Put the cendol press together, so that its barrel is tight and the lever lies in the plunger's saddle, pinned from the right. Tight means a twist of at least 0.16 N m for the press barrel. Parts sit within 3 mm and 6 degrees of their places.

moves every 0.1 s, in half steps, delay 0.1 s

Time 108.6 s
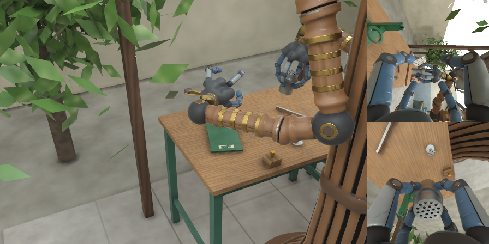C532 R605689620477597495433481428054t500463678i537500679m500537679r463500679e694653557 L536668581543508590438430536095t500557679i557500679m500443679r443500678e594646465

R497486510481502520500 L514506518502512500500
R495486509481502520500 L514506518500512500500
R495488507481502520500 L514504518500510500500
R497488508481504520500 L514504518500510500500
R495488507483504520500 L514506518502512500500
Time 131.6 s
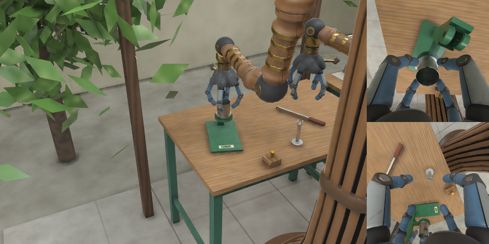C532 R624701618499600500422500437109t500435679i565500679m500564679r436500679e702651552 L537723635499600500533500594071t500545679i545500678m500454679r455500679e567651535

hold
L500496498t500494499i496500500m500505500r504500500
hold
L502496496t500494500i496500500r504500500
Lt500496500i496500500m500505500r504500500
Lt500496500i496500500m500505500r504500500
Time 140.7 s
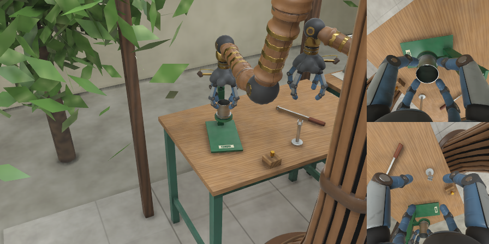C532 R624701618499600500422500437109t500435679i565500679m500564679r436500679e702651552 L536721635499600500432500574071t500545679i545500679m499455679r455500679e559651532

L500498498500412500500
L500498498500406500500
L500498498500406500500
L500498498500406500500
L500498498500406500500
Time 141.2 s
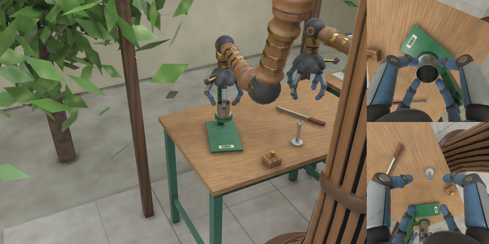C532 R624701618499600500422500437109t500435679i565500679m500564679r436500679e702651552 L536721635500600500400500499071t500545679i545500679m499455679r455500679e561651533

L502500498500406500500
L500500498500406500500
L500498498500408500500
L500498498500406500500
L500498498500406500500
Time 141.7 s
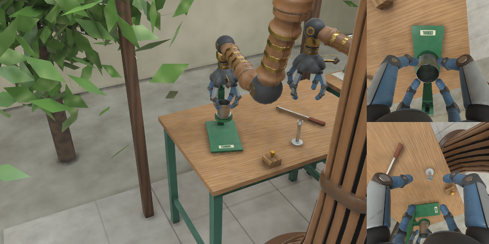C532 R624701618499600500422500437109t500435679i565500679m500564679r436500679e702651552 L536721634500600500441500419071t500545679i545500679m499455679r455500679e562651533

L500500498500406500500
L500500498500406500500
L500498498500406500500
L500498498500408500500
L500498498502408500500
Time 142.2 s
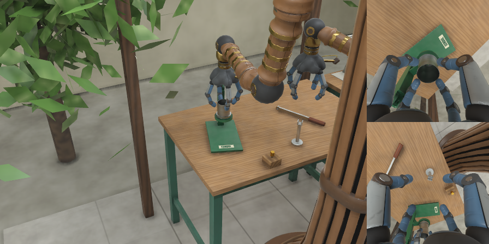C532 R624701618499600500422500437109t500435679i565500679m500564679r436500679e702651552 L537721634500600500529499404071t500545679i545500679m499455679r455500679e563651534

L501498496502406500500
L501498496500406500500
L500498498500406500500
L500500498500406500500
L500500498500406500500
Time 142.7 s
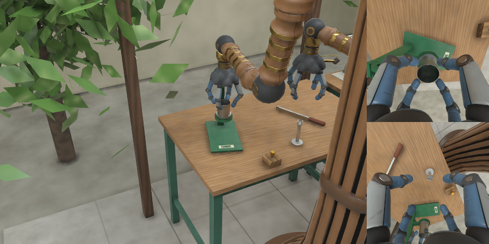C532 R624701618499600500422500437109t500435679i565500679m500564679r436500679e702651552 L537721634500600500594500465071t500545679i545500679m499455679r455500679e565651534

L500498498502406500500
L500498498502406500500
L501498496500408500500
L500498498500408500500
L500500498500416500500
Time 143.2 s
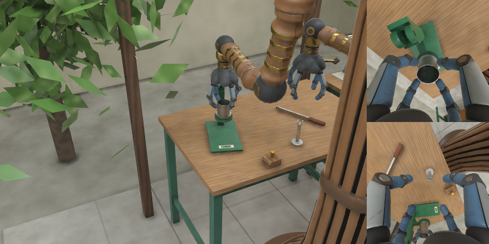C532 R624701618499600500422500437109t500435679i565500679m500564679r436500679e702651552 L537721635500600501589500546071t500545679i545500679m499455679r455500679e566651535

L500500498500430500500
L500500498500448500500
L502504498500464500500
L501506496502478500500
L500506498502488500500
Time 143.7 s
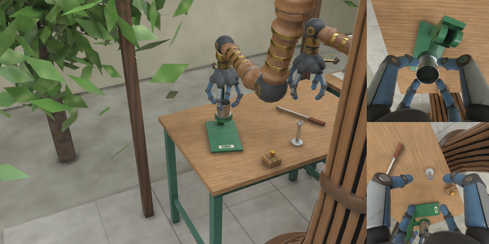C532 R624701618499600500422500437109t500435679i565500679m500564679r436500679e702651552 L537722635500600500538500592071t500545679i545500679m499455679r455500679e567651535

L500504498500494500500
hold
hold
Lt500498499i499500500m501503499r501500500
Lt500494499i496500500m501506499r504500500
Lt500495500
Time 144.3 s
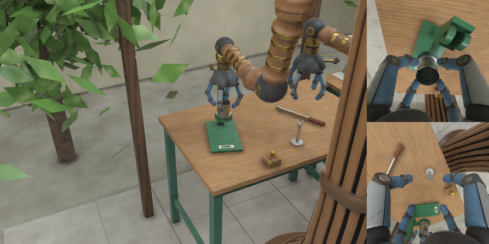C532 R624701618499600500422500437109t500435679i565500679m500564679r436500679e702651552 L537723635500600500532500595070t500545679i545500679m500455679r455500679e567651535

Lt500496500i496500500m500505500r504500500
Lt500496500i496500500m500504500r504500500
Lt500496500i496500500m500504500r504500500
Lt500496500i496500500m500499500r504500500
Lt500501500i496500500r505500500
Lt500499500i499500500m500502500r501500500
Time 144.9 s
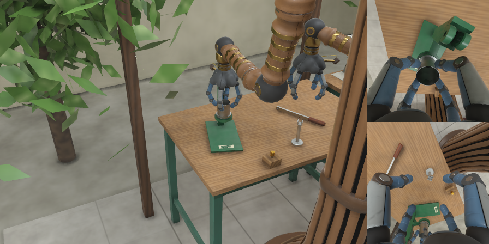C532 R624701618499600500422500437109t500435679i565500679m500564679r436500679e702651552 L537723635500600500532500595058t500538679i538500679m500460679r461500679e567651535

Lt500496499i496500498m500508498r505500498
Lt500492497i491500496m500512496r509500496
Li490500496m500512496r511500496
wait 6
L500498498500504500500
L500498498500512500500
L500500498500524500500
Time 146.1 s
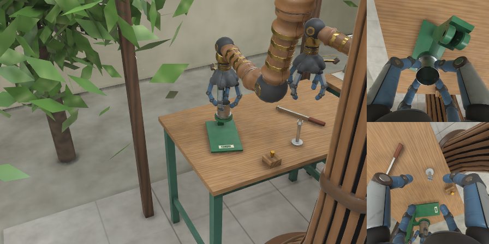C532 R624701618499600500422500437109t500435679i565500679m500564679r436500679e702651552 L537723635500600500535500594055t500537678i537500678m500462679r463500679e567651535

L500500498502542500500
L500500498502556500500
L500500498500562500500
L500500498500562500500
L501500496500560500500
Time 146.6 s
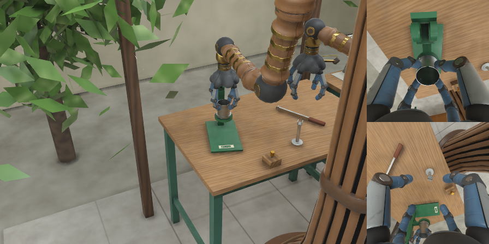C532 R624701618499600500422500437109t500435679i565500679m500564679r436500679e702651552 L537723635500600500574500567055t500537678i537500678m500462679r463500679e566651535

L501500496500560500500
L500500498500560500500
L499500496500560500500
L499500496502560500500
L500500498500560500500
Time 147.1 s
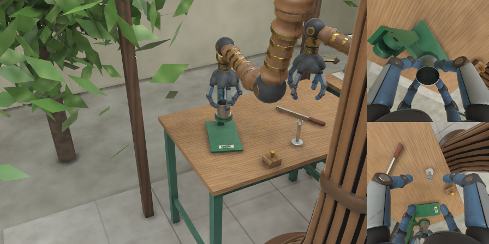C532 R624701618499600500422500437109t500435679i565500679m500564679r436500679e702651552 L537723634500600500599500514055t500537679i537500678m501462679r463501679e565651534

L500500498500560500500
L499500496500560500500
L499500496500560500500
L498500498500562500500
L498500498500562500500
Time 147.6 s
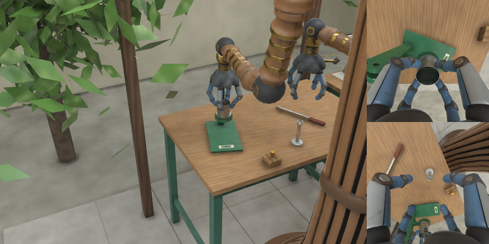C532 R624701618499600500422500437109t500435679i565500679m500564679r436500679e702651552 L537723634500600500590500456055t500537678i538500678m501462679r463500679e565651534

L498500498500560500500
L498500498500560500500
L498500498500560500500
L498500498500560500500
L498498498500560500500m498510496r508500497
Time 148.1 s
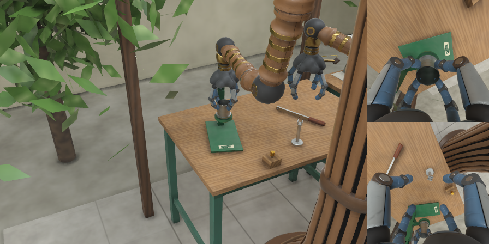C532 R624701618499600500422500437109t500435679i565500679m500564679r436500679e702651552 L537723634500600500550500413055t500537679i538500678m501463679r463500678e564651533

L498500498500560500500
L498500498500560500500
L498500498500560500500
L498500498500560500500
L496498498500560500500
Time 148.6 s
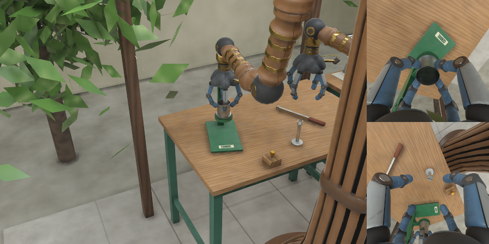C532 R624701618499600500422500437109t500435679i565500679m500564679r436500679e702651552 L537723634501600500493500400055t500537678i538500678m500462679r463501678e563651533

L496500498500560500500
L498500498500560500500
L498500498500560500500
L498500498500560500500
L498498498500560500500
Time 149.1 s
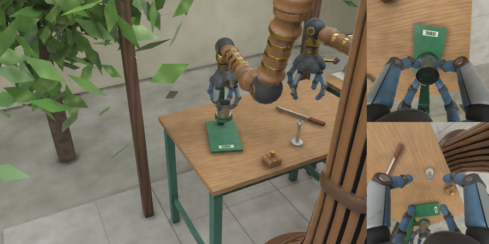C532 R624701618499600500422500437109t500435679i565500679m500564679r436500679e702651552 L536723634501600499438500421055t500537678i538500678m500462679r463500678e562651533

L498500500500560500500
L498500500500560500500t500493497i491501497m500511496
L498500498502560500500
L498500500502562500500
L498498500500560500500
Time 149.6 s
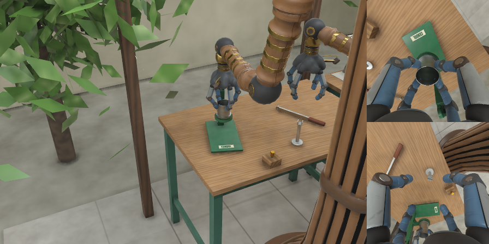C532 R624701618499600500422500437109t500435679i565500679m500564679r436500679e702651552 L536723634500600500405500470055t500536678i538500678m501462679r463500678e561651533

L498500500500560502500
L498500500500560502500
L498500498500560500500
L498500498500560500500
L500498498502560500500
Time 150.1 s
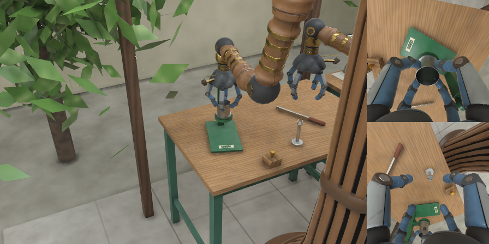C532 R624701618499600500422500437109t500435679i565500679m500564679r436500679e702651552 L536724635500600499404500528055t500536678i538500678m501462679r463500678e560651533

L500500500502560500500
L500500500500560500500
L500500498500562500500
L500500498500554500500
L500500498500538500500
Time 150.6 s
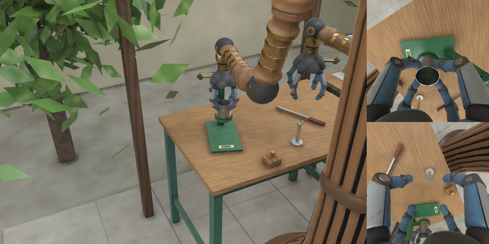C532 R624701618499600500422500437109t500435679i565500679m500564679r436500679e702651552 L536724635500600499436500577055t500536678i537500678m500462679r463500678e559651533

L500500498502522500500
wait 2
Lt500494498i493501498m500510496r507501498
Lt500498499i497500499m500504498r503500499
Lt500501500i501500500m500499500r499500500
Lt500501500i501500500m500499500r499500500
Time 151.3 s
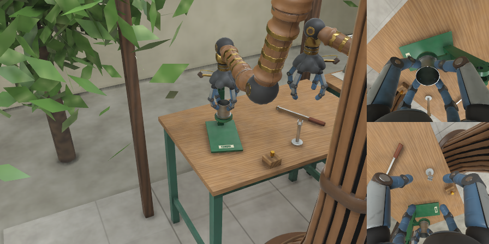C532 R624701618499600500422500437109t500435679i565500679m500564679r436500679e702651552 L536724635500600500447500585057t500537678i538500678m500461679r462500679e559651533

Lt500502500i502500500m500498500r498500500
Lt500502500i502500500m500498500r498500500
Lt500505500i505500500m500496500r495500500
L500498498t500505500i505500500m500495500r495500500
Lt500505500m500496500
hold
Li501500500r499500500
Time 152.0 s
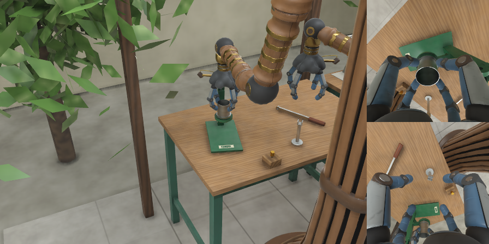C532 R624701618499600500422500437109t500435679i565500679m500564679r436500679e702651552 L536724635500600500447500585069t500544678i544500679m500455679r456500679e559651532

Lr499500500
hold
L500496498
L500490498
L500486500500492500500
L502488500500480500500
L502492500500462500500
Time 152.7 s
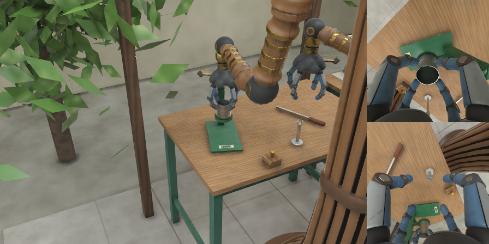C532 R624701618499600500422500437109t500435679i565500679m500564679r436500679e702651552 L536722635500600500445500584071t500545678i545500679m500454679r455500679e559651533

L500496498500444500500
L500498498500428500500
L502500498500414500500
L502500498500406500500
L501498496500406500500
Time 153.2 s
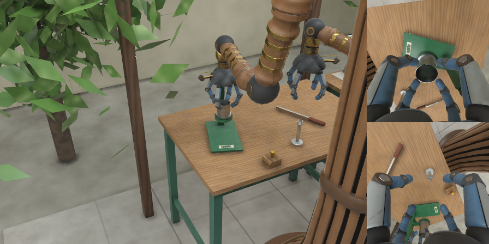C532 R624701618499600500422500437109t500435679i565500679m500564679r436500679e702651552 L536721635500600500408500538071t500545678i545500679m500454679r455500679e560651533

L499498496500406500500
L500500498500406500500
L500500498500406500500
L502498498500408500500
L500498498500406500500
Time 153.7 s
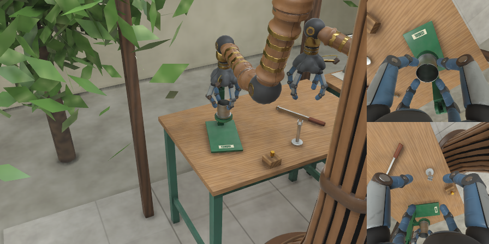C532 R624701618499600500422500437109t500435679i565500679m500564679r436500679e702651552 L536721635500600500414500449071t500545678i545500679m500454679r455500679e561651533

L500498498500406500500
L500498498500406500500
L500498498500406500500
L498498498500408500500
L500498498500408498500
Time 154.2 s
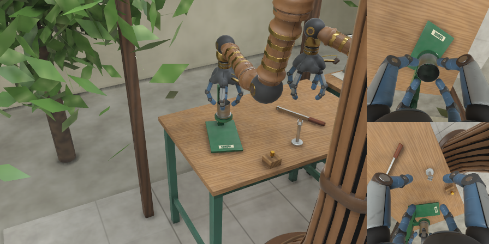C532 R624701618499600500422500437109t500435679i565500679m500564679r436500679e702651552 L537721635500600500489500401071t500545678i545500679m500454679r455500679e562651534

L500498498500406500500
L500500498500406500500
L500500498502406500500
L500498498500406500500
L500498498500406500500
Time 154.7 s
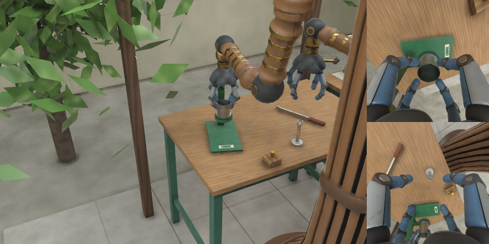C532 R624701618499600500422500437109t500435679i565500679m500564679r436500679e702651552 L537721635500600500572500431071t500545678i545500679m500454679r455500679e564651534

L500498498500406500500
L501500496500406500500
L500498498502408500500
L500498498502408500500
L500498498500406500500
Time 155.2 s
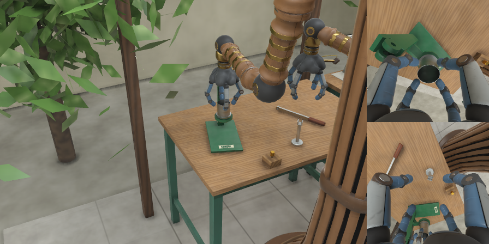C532 R624701618499600500422500437109t500435679i565500679m500564679r436500679e702651552 L537721635500600501599500516071t500545678i545500679m500454679r455500679e565651535

L502500496500406500500
L501498496500414500500
L500498498500428500500
L500502498500444500500
L500506498500460500500
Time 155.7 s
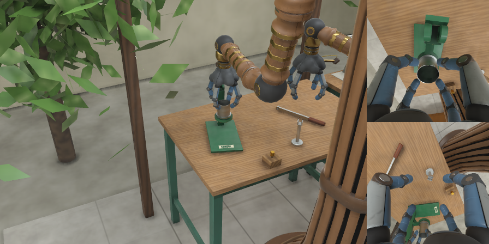C532 R624701618499600500422500437109t500435679i565500679m500564679r436500679e702651552 L537721635500600500554500584071t500545678i545500679m500454679r455500679e566651535

L500506498500474500500
L500506498500486500500
L500506498
hold
hold
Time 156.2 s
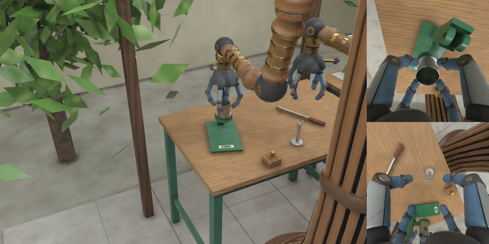C532 R624701618499600500422500437109t500435679i565500679m500564679r436500679e702651552 L537723635500600500533500594071t500545678i545500679m500454679r455500679e567651535

hold
L501500496t500496500i496500500m500505500r505500500
hold
Li496500500r505500500
Lt500496500i496500500m500505500r505500500
Li496500500m500505500r505500500
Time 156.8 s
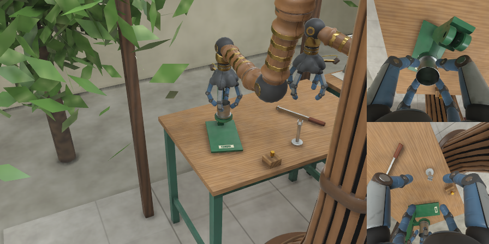C532 R624701618499600500422500437109t500435679i565500679m500564679r436500679e702651552 L537723635500600500533500594062t500541678i541500679m500459679r460500679e567651535

Lt500496500i496500500m500505500r501500500
Lt500496501i496500501m499500500
Li495500500
L500500498t500499499i497500499m500506498r506500498
L501500496500498500500t500497497i493500496m500512496r511500496
Lt500495496i491500495m500515495r514500495
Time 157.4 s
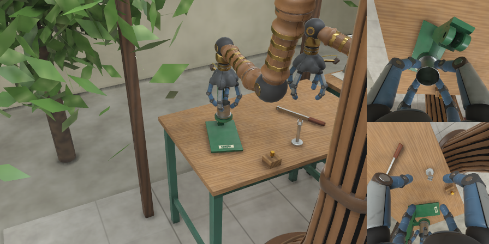C532 R624701618499600500422500437109t500435679i565500679m500564679r436500679e702651552 L537723635500600500533500594057t500537679i537500679m500461679r461500679e567651535

Lm500512496r512500496
Lt500494498m499511496
Lr511499496
L500498500502502500500
L500498498502510500500
L500500498500518500500
L500500500500532502500
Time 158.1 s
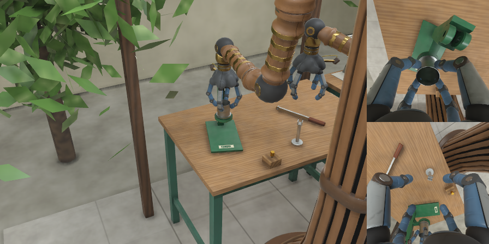C532 R624701618499600500422500437109t500435679i565500679m500564679r436500679e702651552 L537724635500600500536500593055t500537678i536500678m500463679r462501679e567651535

L500500498502546502500
L500500498502556500500
L500500498500562500500
L500500498500564500500
L500500498500564500500
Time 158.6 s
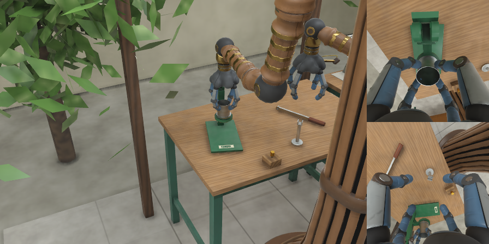C532 R624701618499600500422500437109t500435679i565500679m500564679r436500679e702651552 L537724635500600500573500568055t500537678i536500678m500463679r462501679e566651535

L500500498500564500500
L500500498500564500500
L500500498502564500500
L500500498502562500500
L500500498500562500500
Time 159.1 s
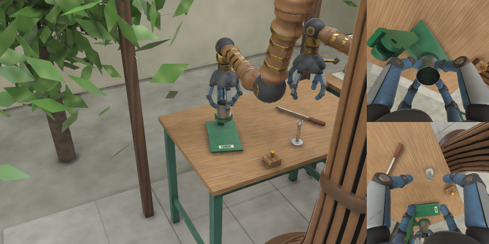C532 R624701618499600500422500437109t500435679i565500679m500564679r436500679e702651552 L537724635500600500599500511055t500537678i536500678m500463679r462501679e565651534

L500500498500564500500m501511496r511498496
L500500498500564500500
L500500498500564500500
L500500500500562498500
L500500500500562498500
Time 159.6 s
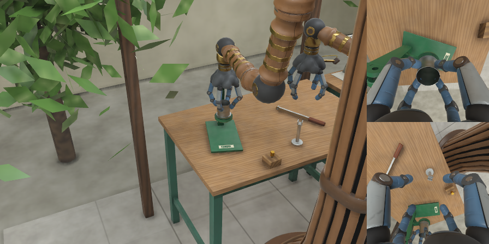C532 R624701618499600500422500437109t500435679i565500679m500564679r436500679e702651552 L537724634500600500587500451055t500537678i536500678m500463679r462501679e564651534

L500500498502564500500
L500500498502564500500
L500498500500564500500
L500500500500564500500
L500500500500562500500
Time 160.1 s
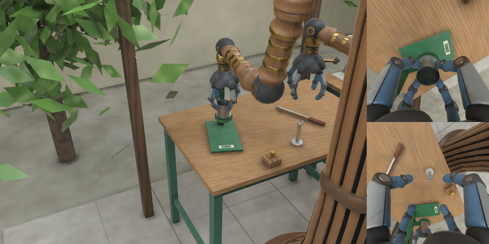C532 R624701618499600500422500437109t500435679i565500679m500564679r436500679e702651552 L537724634500600500542500409055t500537678i536501678m500463679r462501679e563651534

L500498498500562500500
L500500498500564500500
L500500500500564500500
L500500500500564498500
L500500498500564498500
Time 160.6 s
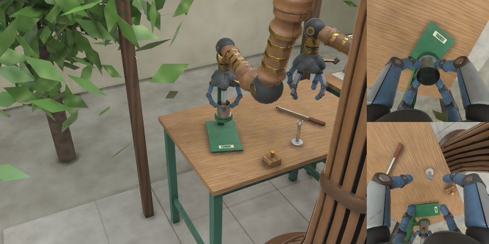C532 R624701618499600500422500437109t500435679i565500679m500564679r436500679e702651552 L537724634500600499482499402055t500537678i537501678m501463679r462501679e562651533

L500498498502562500500
L500500500502562500500
L500500500500558500500
L500498500500552500500t500493497i491499497m499509497r510497497
L500500500500546500500
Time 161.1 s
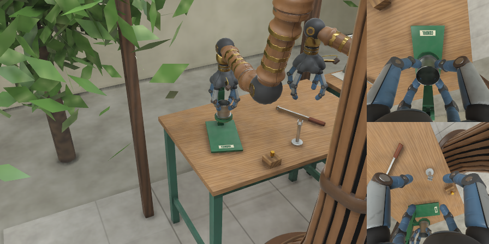C532 R624701618499600500422500437109t500435679i565500679m500564679r436500679e702651552 L537724634500600499429500430055t500537678i537501678m501463679r463501678e562651533

L500500500500542500500
L500498498500536500500
L500500498500532500500
L500500500500530500500
L500500500500530500500
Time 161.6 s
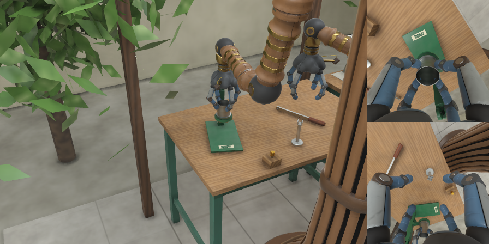C532 R624701618499600500422500437109t500435679i565500679m500564679r436500679e702651552 L536724634500600499407500463055t500537678i537501678m501463679r463500679e561651533

L500500498500530500500
L500500498500530500500i490499496m498510496r509499497
L500500498500530500500
L500500498500530500500
L502500500500530500500
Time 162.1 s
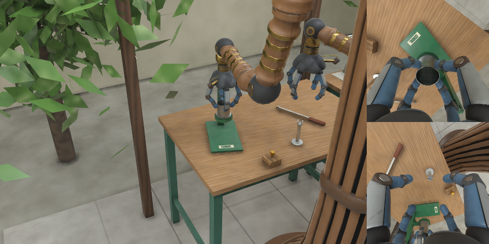C532 R624701618499600500422500437109t500435679i565500679m500564679r436500679e702651552 L536724634500600499400500492055t500537678i537500678m501462679r463500679e560651533

L502500500500530500500
L500498498500530500500
L500500498500530500500
L502500500500530500500
L502500498502530500500
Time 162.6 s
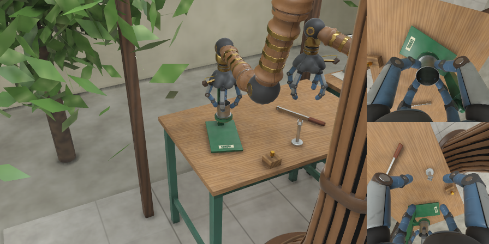C532 R624701618499600500422500437109t500435679i565500679m500564679r436500679e702651552 L536724634500600499402500521055t500537678i537500678m501462679r463500679e560651533

L500500498502530500500
L500500498500530502500
L502500500500530502500
L500500500500530500500
L500500498500532500500
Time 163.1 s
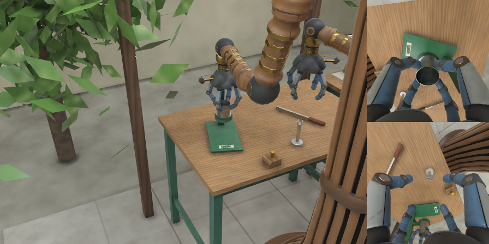C532 R624701618499600500422500437109t500435679i565500679m500564679r436500679e702651552 L536724635499600500413500549055t500537678i537500678m500462679r463500679e560651533

L500500498500532500500
L500500498500530500500m500511496
L500500498500530500500
L500498498500530500500
L500500498500528500500
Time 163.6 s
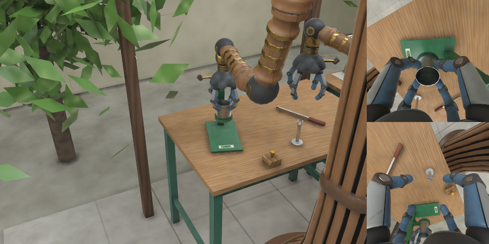C532 R624701618499600500422500437109t500435679i565500679m500564679r436500679e702651552 L536724635500600500432500573055t500536678i537500678m500462679r463500679e559651533

L500500498500524502500
L500500498500518502500
L500500498500510500500
hold
hold
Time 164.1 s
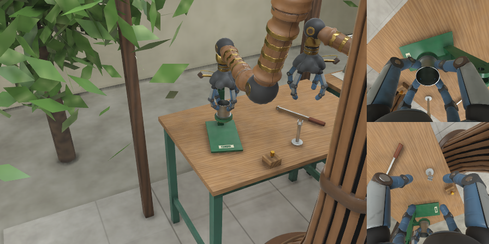C532 R624701618499600500422500437109t500435679i565500679m500564679r436500679e702651552 L536724635500600499448500585055t500536678i537500678m500462679r463500679e558651533

Lt500496499i493500498m500508498r507498498
Lt500499499i497500499m500503499r502499499
Lt500501500i501500500m500499500r499500500
Lt500501500i501500500m500499500r499500500
Lt500502500i502500500m500498500r498500500
Lt500502500i503500500m500498500r498500500
Lt500505500i505500500m500494500r494500500
Lt500505501i505500501
Lt500504501
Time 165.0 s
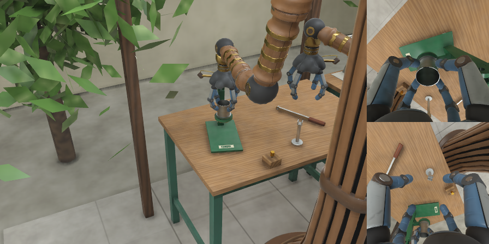C532 R624701618499600500422500437109t500435679i565500679m500564679r436500679e702651552 L536724635499600499448500585064t500541678i542500678m500457679r458500679e558651533

hold
Lt500502500i502500500
hold
Lt500501500
L502492500
L502488500502498500500
L502486500502490500500
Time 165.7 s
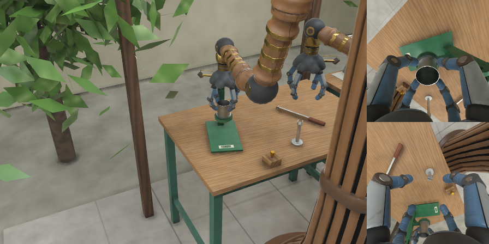C532 R624701618499600500422500437109t500435679i565500679m500564679r436500679e702651552 L537723635499600500447500585071t500545679i545500679m500454679r455500679e558651533

L500486498500476500500
L500490500500458500500
L500498498500442500500
L502500498500424500500
L502500498500412500500
